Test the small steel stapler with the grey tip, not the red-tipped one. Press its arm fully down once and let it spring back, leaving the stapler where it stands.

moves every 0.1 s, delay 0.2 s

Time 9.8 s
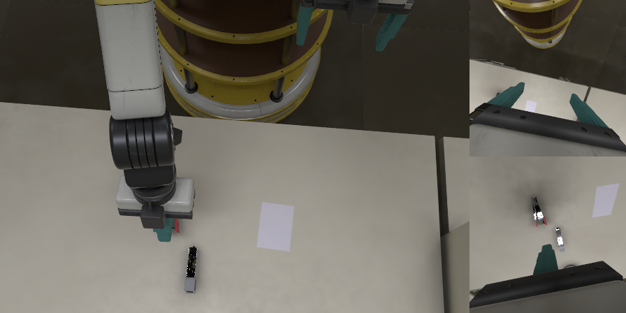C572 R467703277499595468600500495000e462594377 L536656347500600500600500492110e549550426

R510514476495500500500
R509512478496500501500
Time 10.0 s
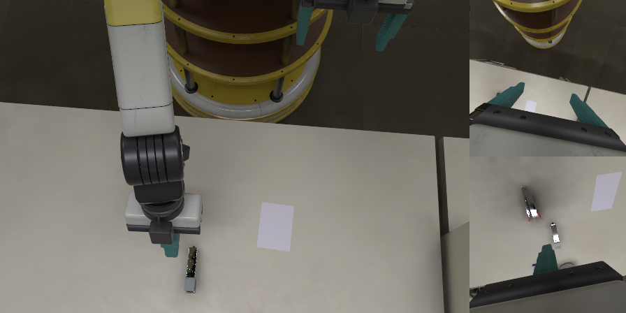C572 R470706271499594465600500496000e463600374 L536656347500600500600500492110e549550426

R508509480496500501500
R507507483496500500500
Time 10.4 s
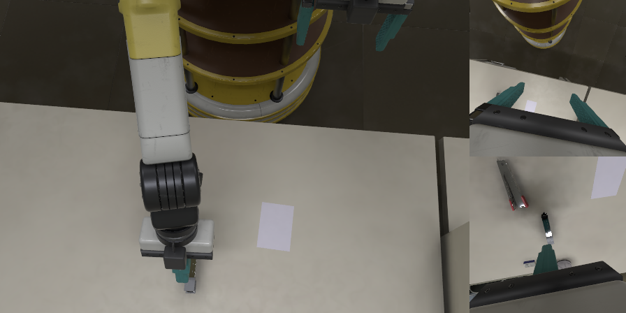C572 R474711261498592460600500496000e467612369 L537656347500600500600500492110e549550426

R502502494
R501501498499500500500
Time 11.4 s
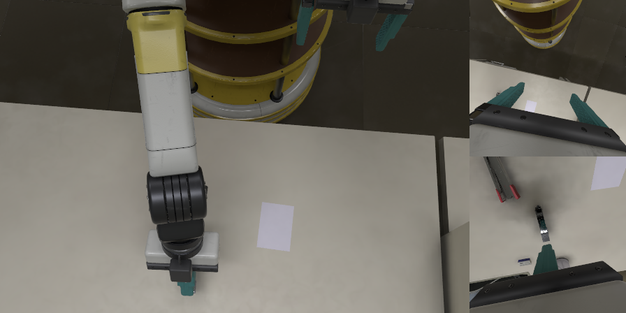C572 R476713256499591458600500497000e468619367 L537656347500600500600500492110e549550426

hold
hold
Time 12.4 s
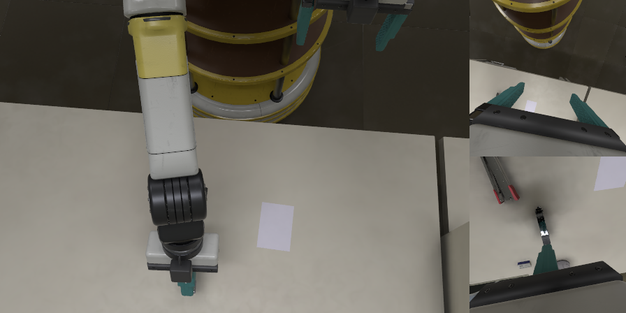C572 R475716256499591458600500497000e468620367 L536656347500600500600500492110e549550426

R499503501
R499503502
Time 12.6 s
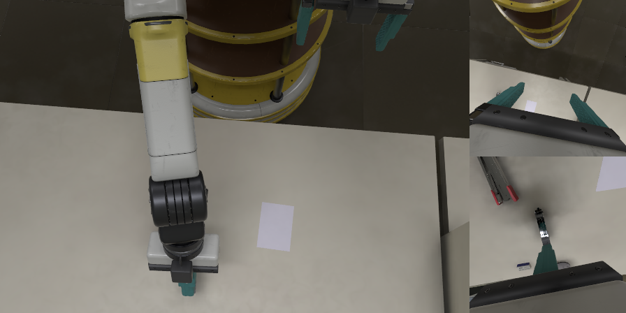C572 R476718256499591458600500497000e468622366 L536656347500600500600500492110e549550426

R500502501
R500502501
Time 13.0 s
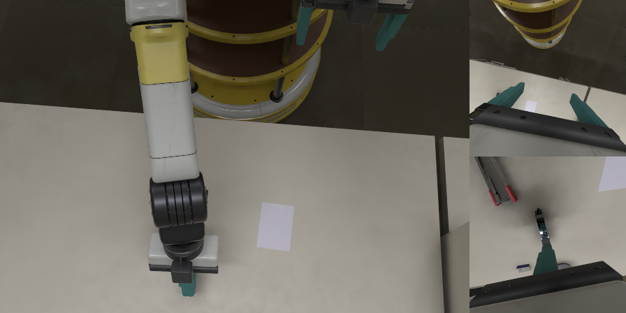C572 R475720256499591458600500497000e468623366 L536656347500600500600500492110e549550426

R499503501
R499503501
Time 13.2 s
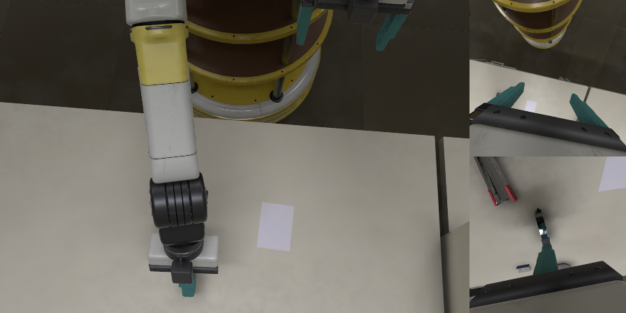C572 R475720256499591458600500497000e468623366 L537656347500600500600500492110e549550426

R499503501
R499503501
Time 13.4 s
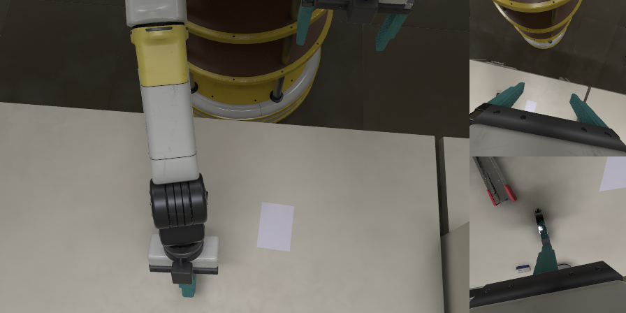C572 R475721256499591458600500497000e468624366 L537656347500600500600500492110e549550426

R499504501
R500504501
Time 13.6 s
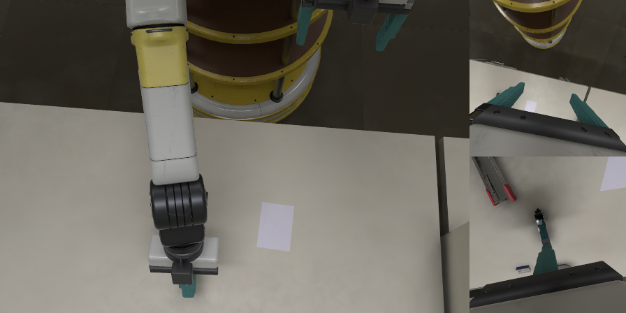C572 R475721256499591458600500497000e468625366 L537656347500600500600500492110e549550426

R500503502
R500503501
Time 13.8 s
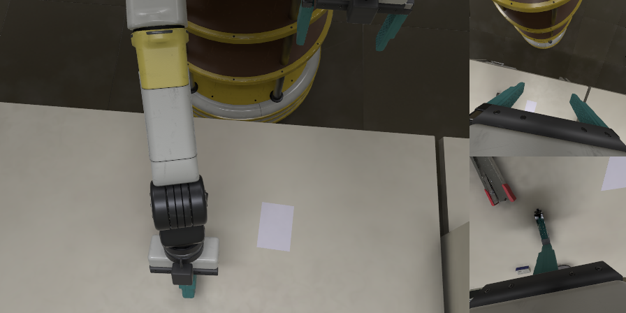C572 R475722255499591458600500497000e468626366 L537656347500600500600500492110e549550426

R500504501
R499505501
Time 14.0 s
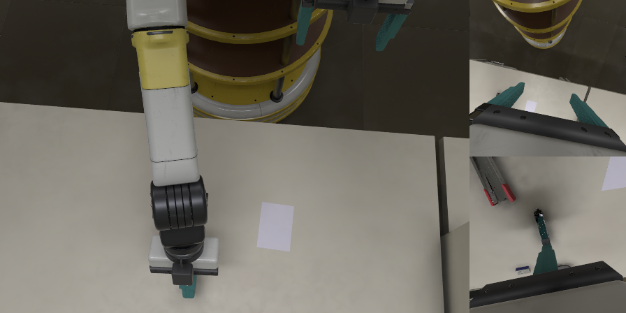C572 R475722255499591458600500497000e468626365 L536656347500600500600500492110e549550426

R499506501
R499507502
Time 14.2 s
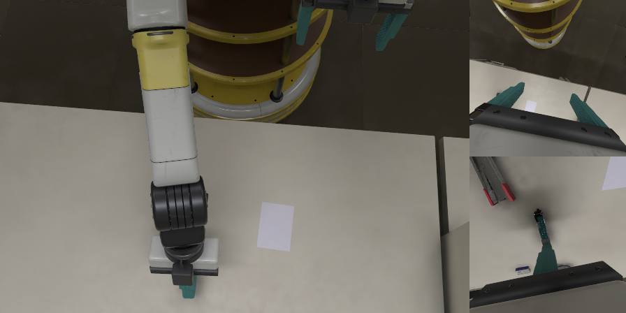C572 R475722255499591458600500497000e469626365 L536656347500600500600500492110e549550426

R499507502
hold
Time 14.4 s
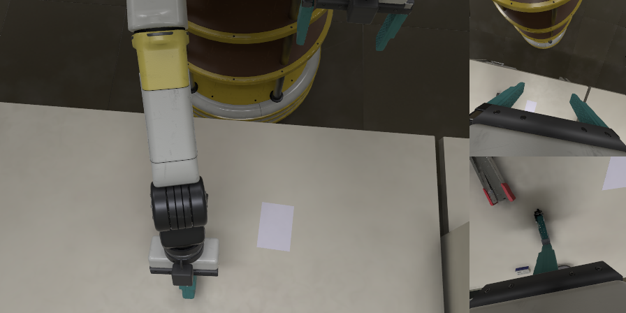C572 R475722255499591457600500497000e468627365 L537656347500600500600500492110e549550426

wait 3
R499508502
R499509502
R499510502
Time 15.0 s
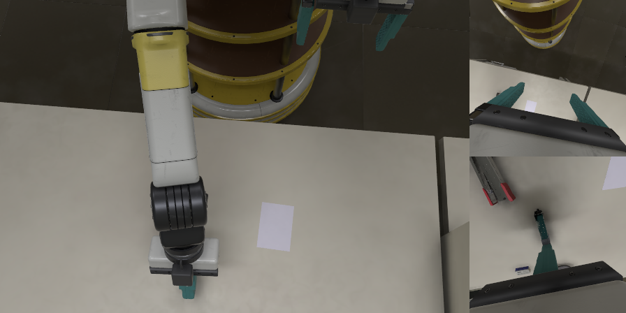C572 R475722255499590457600500497000e468627365 L537656347500600500600500492110e549550426

R499511503
R499512503
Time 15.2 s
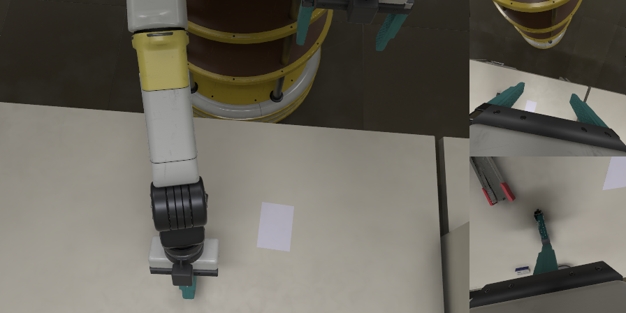C572 R475723255499590457600500497000e468627365 L537656347500600500600500492110e549550426

R499513503
R499514503
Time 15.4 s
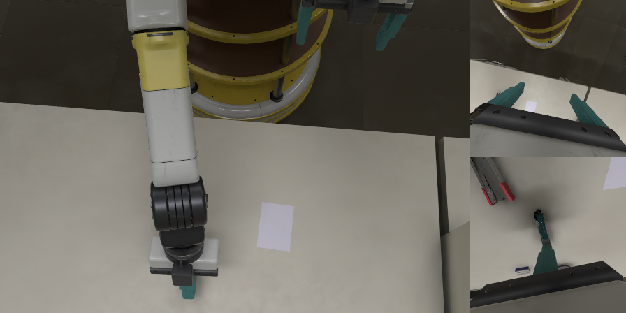C572 R475723255499590457600500497000e468627365 L537656347500600500600500492110e549550426

R499515503
R499516503
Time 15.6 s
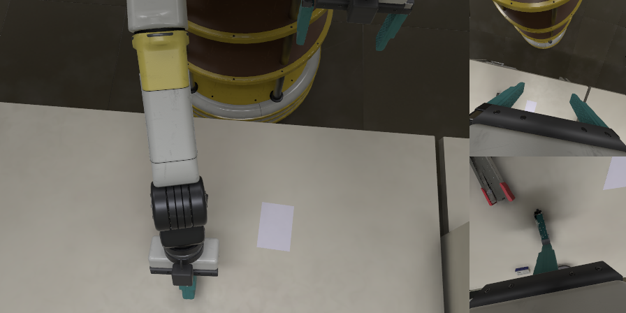C572 R475723255499590457600500497000e468627365 L537656347500600500600500492110e548550426

R499517502
R499518503
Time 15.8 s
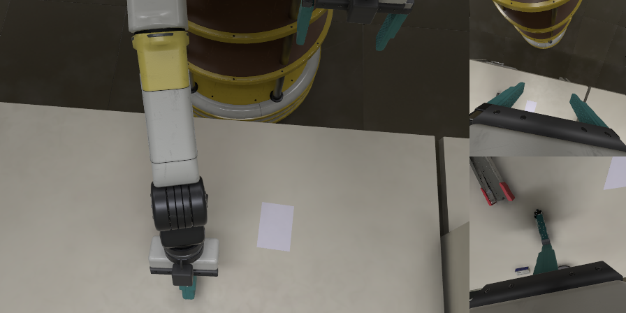C572 R475723255499590457600500497000e468628365 L537656347500600500600500492110e548550426

R499517503
hold
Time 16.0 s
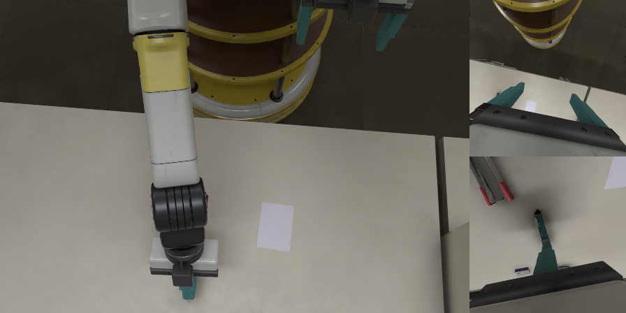C572 R475723255499590457600500497000e468629365 L537656347500600500600500492110e548550426

hold
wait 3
R499519504
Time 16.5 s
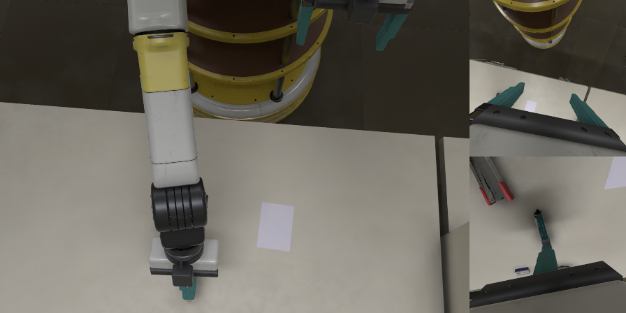C572 R475723255499590457600500497000e468629365 L537656347500600500600500492110e548550425

R499520503
R499521503
R499522504
hold
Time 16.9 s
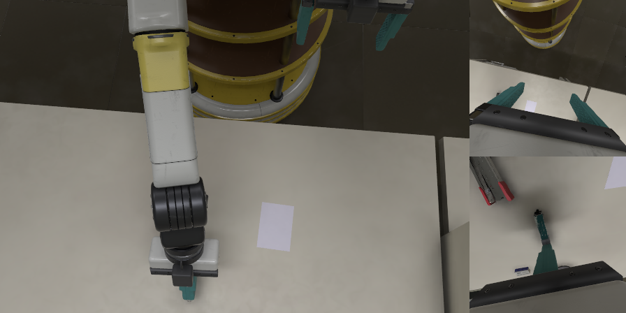C572 R475723255499590457600500497000e468629365 L537656347500600500600500492110e548550425

R498523504
R498524505
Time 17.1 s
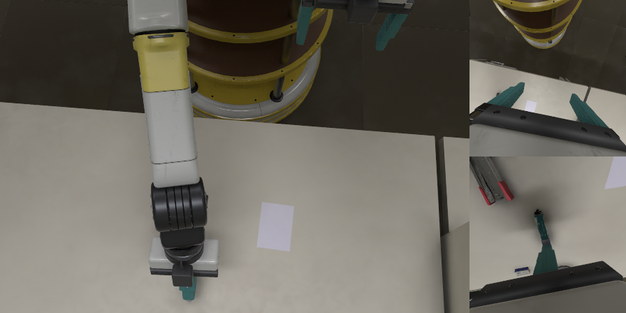C572 R475723255499590456600500497000e468629365 L537656347500600500600500492110e548550425

R498525505
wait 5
R498523505
R498520505
R498517505
R498514505
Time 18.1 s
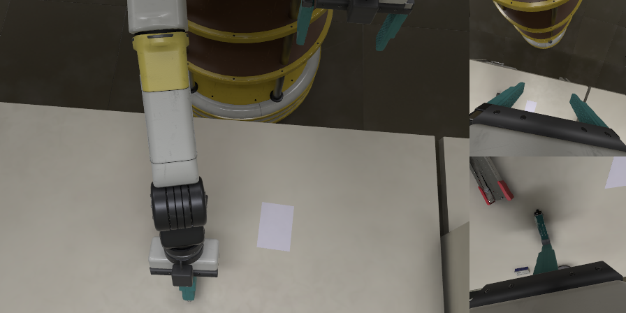C572 R475723254499590456600500497000e468629365 L537656347500600500600500492110e548550425

R499511505
R499508504
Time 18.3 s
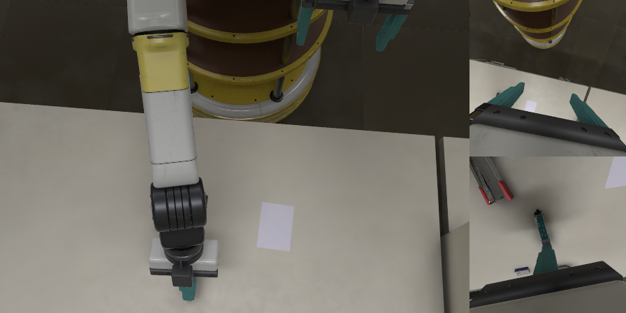C572 R475723254499590456600499497000e468629365 L537656347500600500600500492110e548550425

R500504504
R500501504
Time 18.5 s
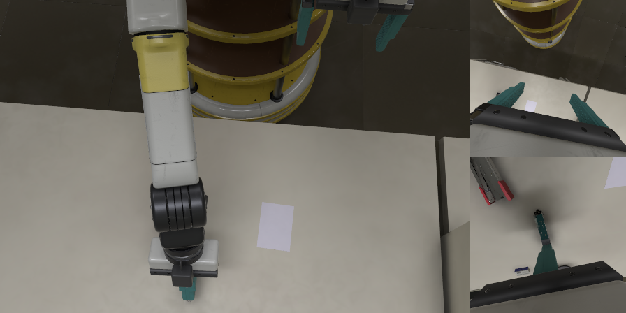C572 R475723254499590457600500497000e468628365 L537656347500600500600500492110e548550426

R500498505
R500496505
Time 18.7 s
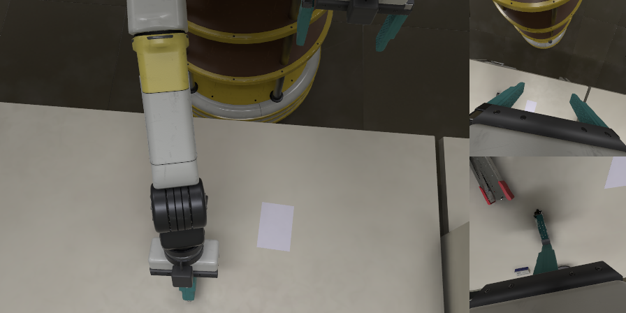C572 R475723255499590457600500497000e468628365 L536656347500600500600500492110e549550426

R500497504
R499497503
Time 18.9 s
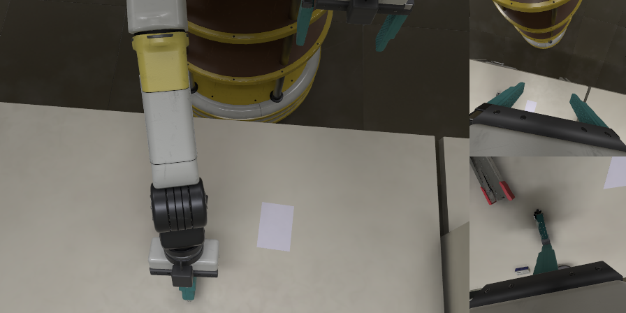C572 R475722255499590457600500497000e468627365 L536656347500600500600500492110e549550426

R499495504
R500494504
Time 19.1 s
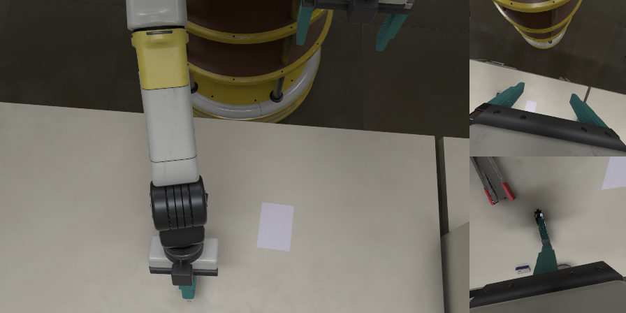C572 R475722255499590457600500497000e468626365 L536656347500600500600500492110e549550426

R500494504
R500494503
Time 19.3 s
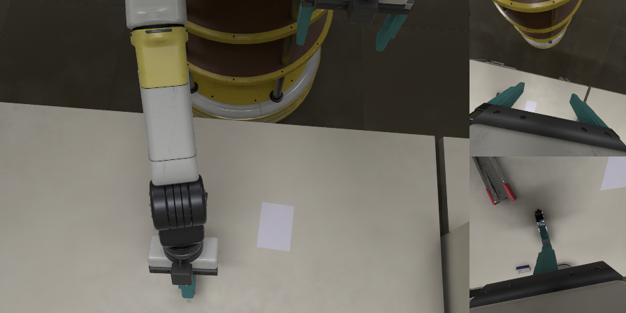C572 R475720256499591458600500497000e468624366 L537656347500600500600500492110e549550426

R500491502
R501489503
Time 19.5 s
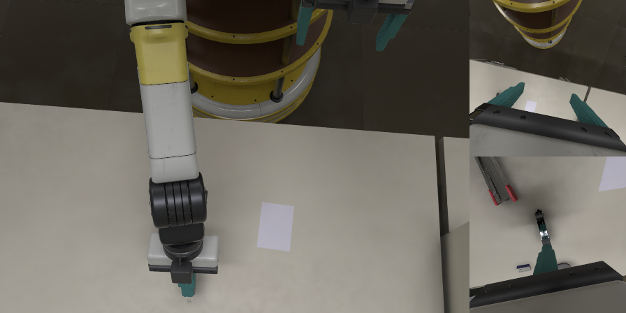C572 R475720256499591458600500497000e468623366 L536656347500600500600500492110e549550426

R500487503
R500488503
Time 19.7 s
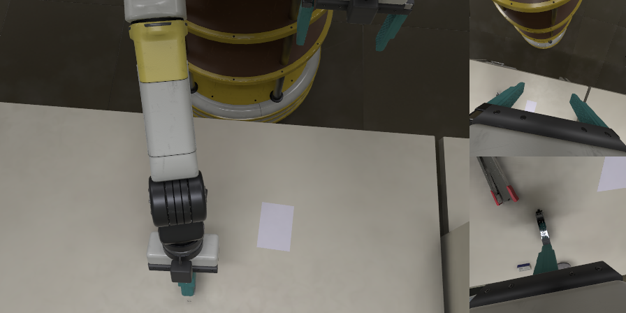C572 R475718256499591458600500497000e468622366 L536656347500600500600500492110e549550426

R500492502
hold
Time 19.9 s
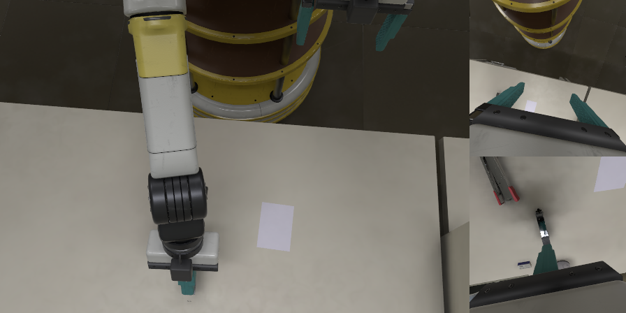C572 R475715257499591458600500497000e468619367 L537656347500600500600500492110e549550426

hold
hold
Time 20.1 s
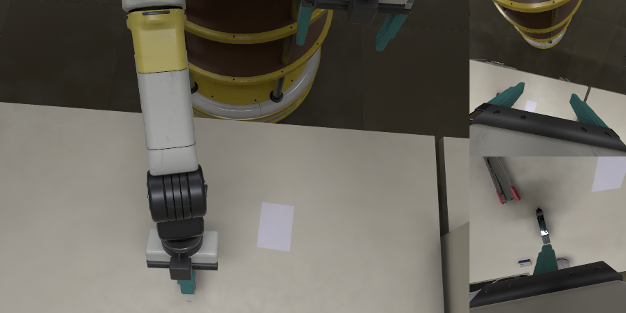C572 R475714257499591458600500497000e468618367 L536656347500600500600500492110e549550426

R499497503500500500540
R497495506500500500540
R495491510500500500540
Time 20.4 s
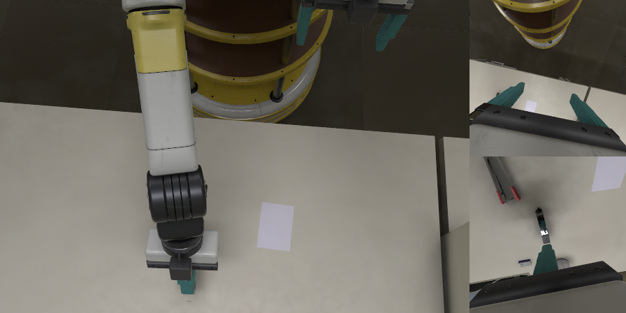C572 R475714257499591458600500497000e468618367 L536656347500600500600500492110e549550426

R493487513500500500540
R491483516500500500540
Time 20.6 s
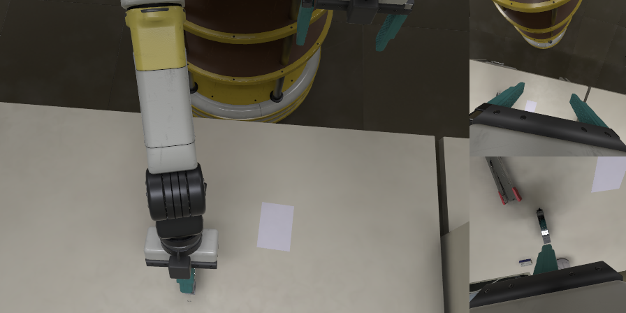C572 R475713258499591458600500497000e468616368 L536656347500600500600500492110e549550426

R490481518500500500540
R489479519500500500540
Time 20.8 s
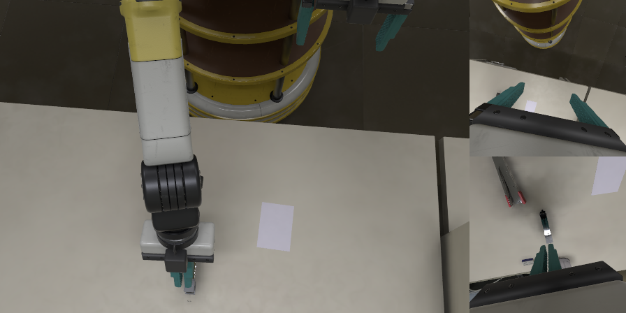C572 R473709261499591458600500497028e466608370 L536656347500600500600500492110e549550426

R488479520500500500540
R487478522500500500532
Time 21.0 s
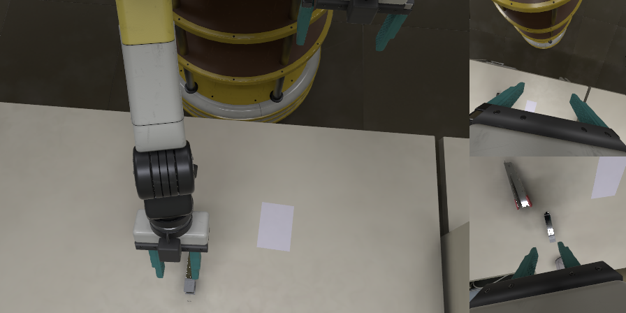C572 R471706264499590457600500497057e466604372 L536656347500600500600500492110e549550426

R487478524
R487478523
